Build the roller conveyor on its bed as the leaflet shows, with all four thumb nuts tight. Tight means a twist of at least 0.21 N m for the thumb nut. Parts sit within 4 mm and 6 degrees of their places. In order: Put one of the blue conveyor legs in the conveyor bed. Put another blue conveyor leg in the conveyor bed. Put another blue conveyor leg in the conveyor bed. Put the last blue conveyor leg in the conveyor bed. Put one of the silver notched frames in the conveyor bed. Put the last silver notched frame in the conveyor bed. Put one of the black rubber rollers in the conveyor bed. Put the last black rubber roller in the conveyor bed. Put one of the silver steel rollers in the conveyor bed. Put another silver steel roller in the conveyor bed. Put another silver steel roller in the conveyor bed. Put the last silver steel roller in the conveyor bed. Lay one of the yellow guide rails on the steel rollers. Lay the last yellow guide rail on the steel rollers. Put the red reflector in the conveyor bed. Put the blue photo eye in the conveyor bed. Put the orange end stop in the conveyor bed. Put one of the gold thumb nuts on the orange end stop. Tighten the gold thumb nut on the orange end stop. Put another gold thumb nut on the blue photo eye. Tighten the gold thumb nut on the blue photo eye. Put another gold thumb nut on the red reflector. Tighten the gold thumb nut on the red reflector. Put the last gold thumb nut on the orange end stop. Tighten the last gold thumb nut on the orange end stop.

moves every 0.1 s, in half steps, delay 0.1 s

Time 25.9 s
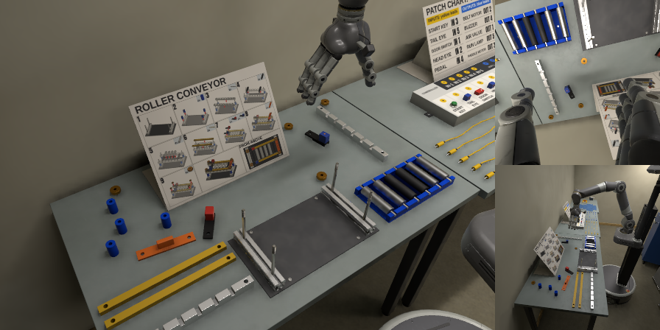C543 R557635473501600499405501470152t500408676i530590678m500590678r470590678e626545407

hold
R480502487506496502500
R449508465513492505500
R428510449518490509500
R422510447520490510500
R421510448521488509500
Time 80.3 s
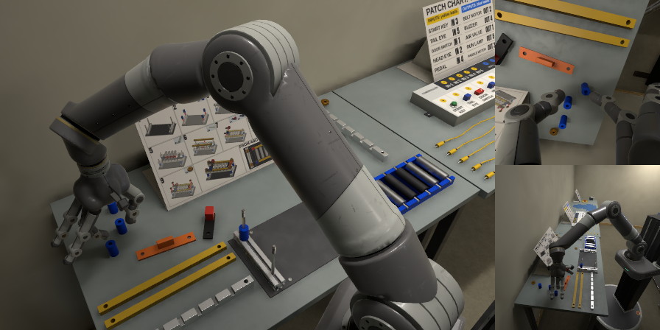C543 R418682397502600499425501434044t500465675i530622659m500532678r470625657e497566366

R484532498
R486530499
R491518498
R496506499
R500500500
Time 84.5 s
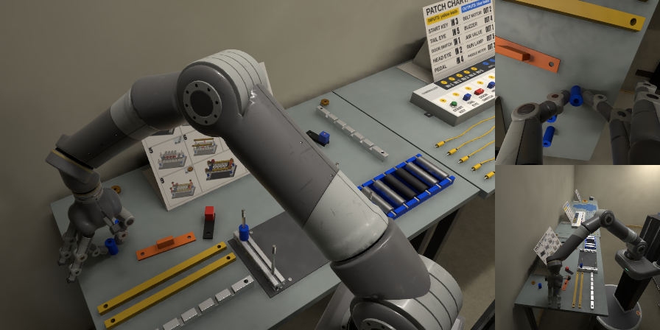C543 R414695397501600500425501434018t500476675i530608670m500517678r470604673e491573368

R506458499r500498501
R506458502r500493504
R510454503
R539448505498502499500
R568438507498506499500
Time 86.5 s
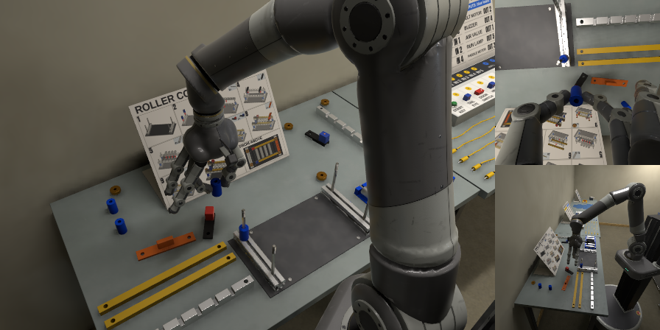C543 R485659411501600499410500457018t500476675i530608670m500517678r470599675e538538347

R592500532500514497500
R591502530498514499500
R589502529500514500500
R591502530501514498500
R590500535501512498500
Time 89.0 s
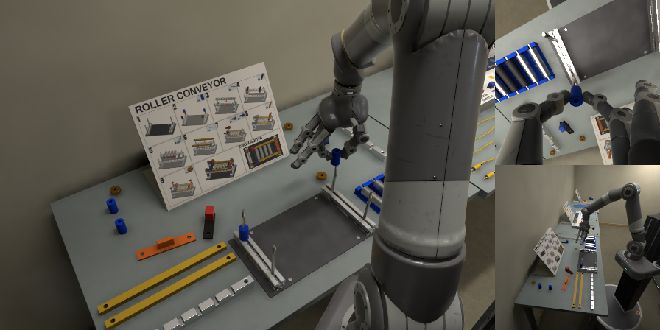C543 R554664440501600498401501488018t500476675i530608670m500517678r470599675e552541358

hold
hold
hold
R502502501
R502504504
R502504504
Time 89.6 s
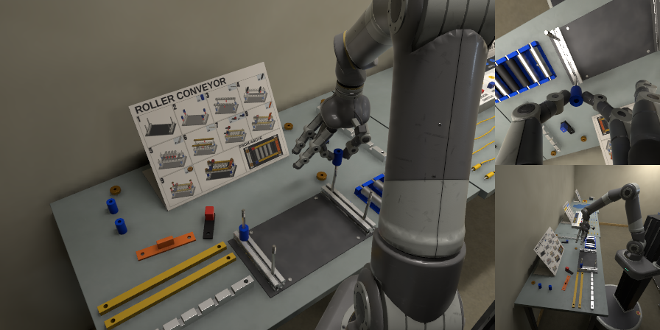C543 R555665441501600498401501488018t500476675i530608670m500517678r470599675e553542359

R503502502
R502502501
hold
hold
hold
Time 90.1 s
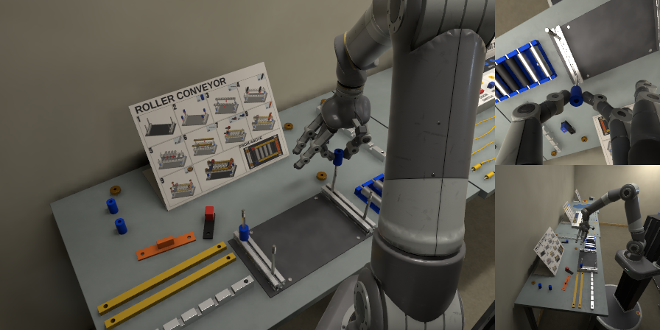C543 R555665441501600498401501488018t500476675i530608670m500517678r470599675e553542360

hold
R500502500
R500504500
R500506500
R500506500
R500506500
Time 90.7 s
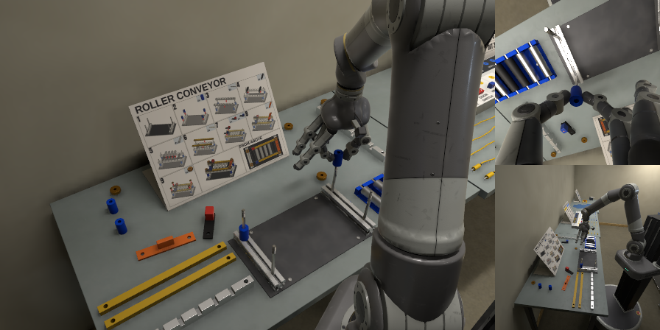C543 R555666441501600498401501488018t500476675i530608670m500517678r470599675e553542360

R500506500
R500506500
hold
hold
R500500500
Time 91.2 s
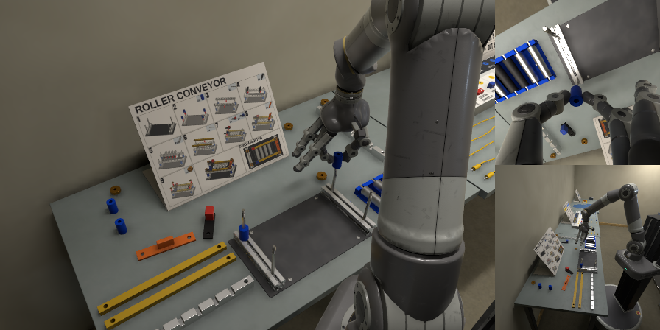C543 R555668441501600498401501488018t500476675i530608670m500517678r470599675e553542361

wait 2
R500506500
R502512501
R502516501
R500516500
R498516499
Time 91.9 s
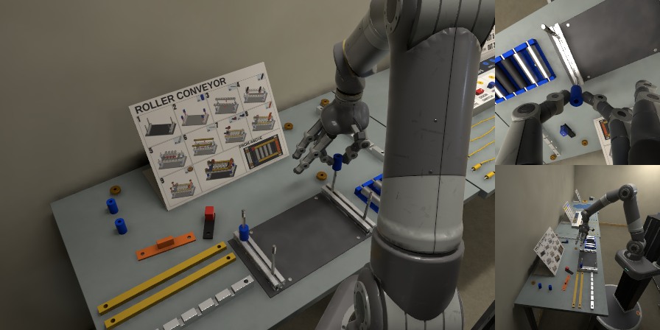C543 R556670441501600498401501488018t500476675i530608670m500517678r470599675e553543363

R498516499
R500520500
R500524500
R500526500
R500526500
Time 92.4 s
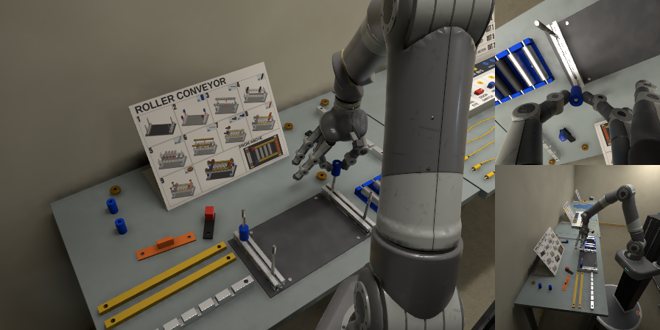C543 R556676441501600498401501488018t500476675i530608670m500517678r470599675e553545366

R500526500
R501524498e510508513
R500524500
R500526500
R500526500
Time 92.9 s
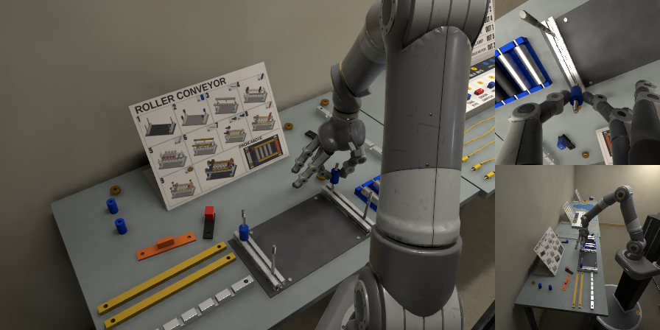C543 R556683441501600498401501488018t500476675i530608670m500517678r470599675e554547370

R500526500
R500526500
R500524500
R501518498
R501512498
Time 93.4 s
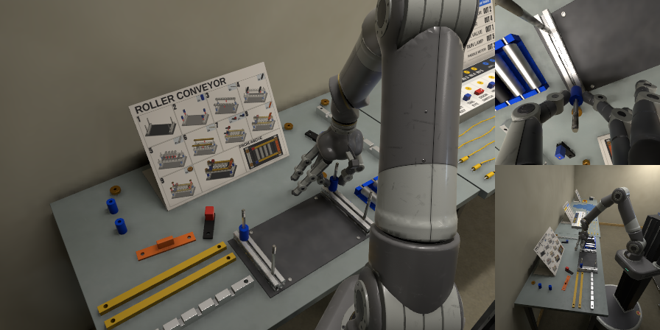C543 R556690441501600498401501488018t500476675i530608670m500517678r470599675e554550374

R500508500
R500506500
R500506500
Rt500506498m500491497r500499500
Rt500502499m500497499
Rt500499500m500501500r500501500
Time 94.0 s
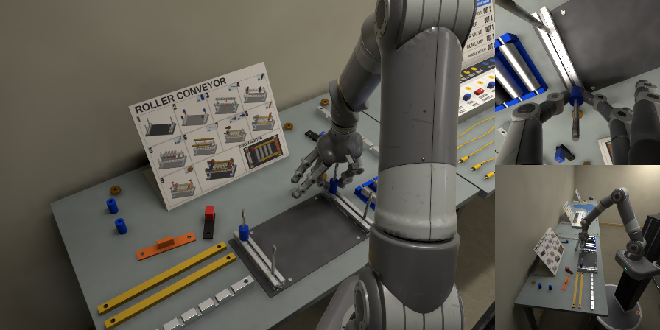C543 R556691441501600499401501488019t500476675i530608670m500518677r470598675e554550375

Rt500498500m500502500r500501500
Rt500497500m500503500
Rt500496500m500504500
Rt500489500i500508494m500512500r500512492
Rt500492501r500519488
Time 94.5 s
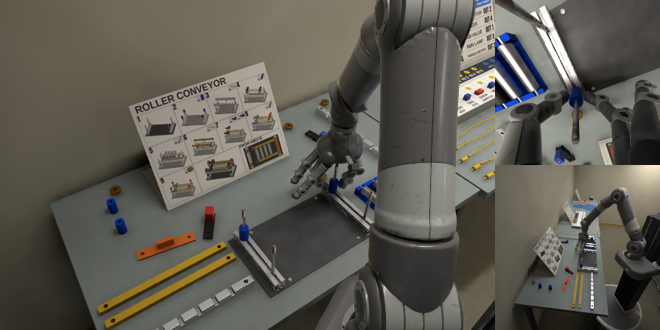C543 R556692441501600498401501488031t500470675i530610669m500524678r470601674e554551375

Rt500495501i500509493r500520487
Ri500510492r500514490
Ri500508493
Ri500506495r500504496
Rr500503497
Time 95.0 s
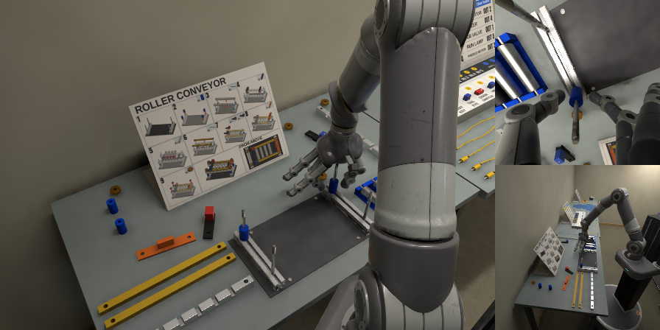C543 R556692441501600498401501488043t500465676i530622660m500532678r470622659e554551375

Ri500504497
Ri500502498
R500496500
R498468499
R498436499i500502498
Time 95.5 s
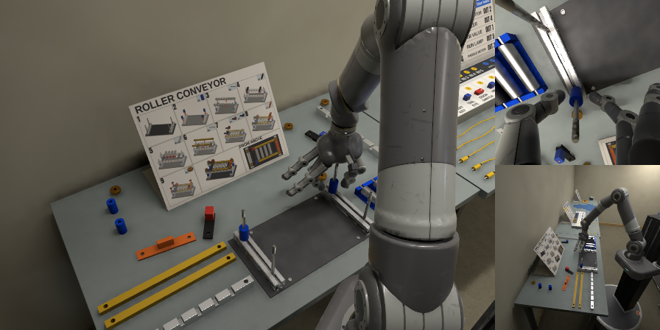C543 R556689441501600498401501488043t500465676i530623659m500532678r470624657e554549373

R501422498
R502422497
R502424501i500503497
R499428502
R499456502
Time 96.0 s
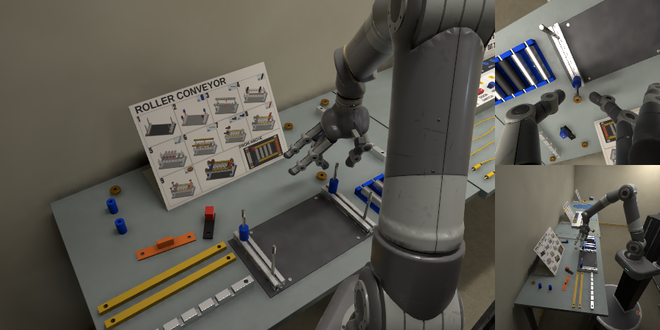C543 R556668441501600499401501488043t500465676i530623659m500532678r470624657e554542360

R500486500
hold
hold
R459500488500494500500
R417498476500488500500
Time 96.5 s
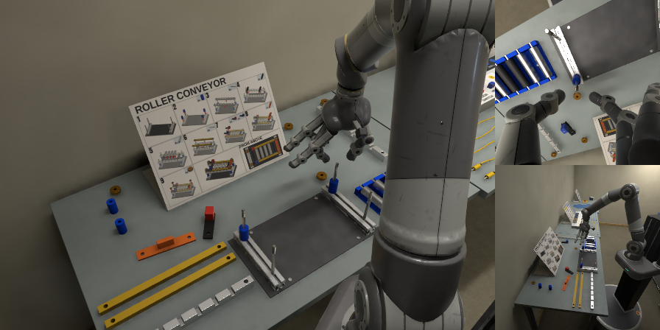C543 R553666440501600499401501487043t500465676i530622659m500532678r470624657e553542359

R401496468500484500500
R402494469500484500500
R407496470499486502500
R408498471499486502500
R407498470500486500500
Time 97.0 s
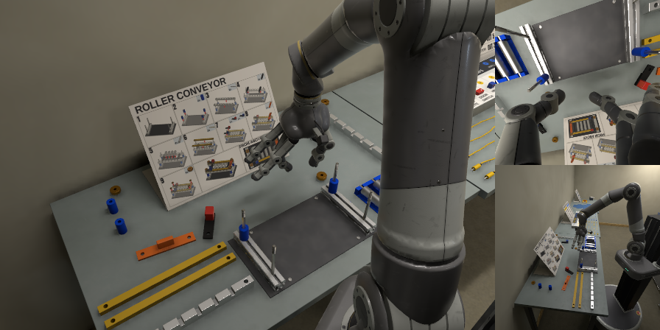C543 R526665431501600499404501473043t500465676i530622659m500532678r470624657e547540354

R407498470500486500500
R405498469499486502500
R405498472499486502500
R405498472499486502500
R408498471500486500500
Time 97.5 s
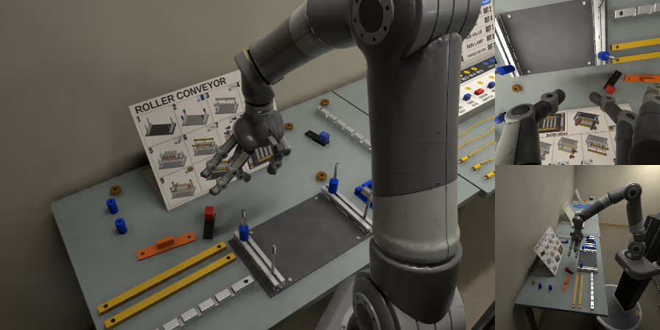C543 R500665423502600499408501460043t500465676i530622659m500532678r470624657e540540353

R409498470500486500500
R410498472499486502500
R408508481499488502500
R409518490502490501500
R407524493502490501500
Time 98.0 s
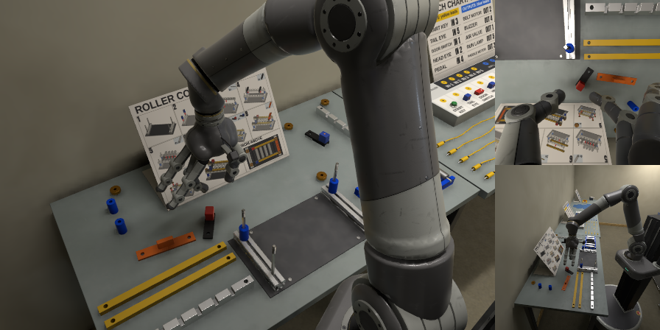C543 R474666417502600499414501449043t500465676i530622659m500532678r470624657e531544357

R405524494499490502500
R404524496499490502500
R406526497502490501500
R408526494502490501500
R410524495500490503500
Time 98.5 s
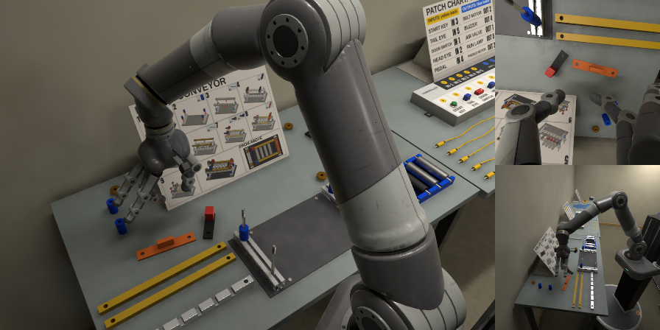C543 R448673415503600498419501441043t500465676i530622659m500532678r470624657e515554366

R410524495500490503500
R408524494502490501500
R407524493502490501500
R414524493502490501500
R437528496
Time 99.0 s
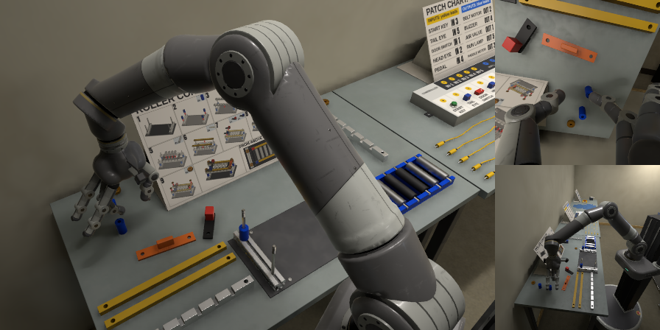C543 R423680414503600499425501434043t500465676i530622659m500532678r470624657e499568371

R462532500
R473534502500500503500
R476532501
R484520500
hold
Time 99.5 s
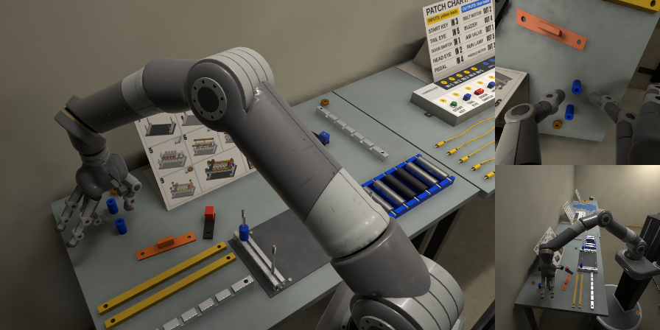C543 R415688414502600499426501433043t500465676i530622659m500532678r470624657e492576373

hold
hold
R500508500
R503516500
R503520500
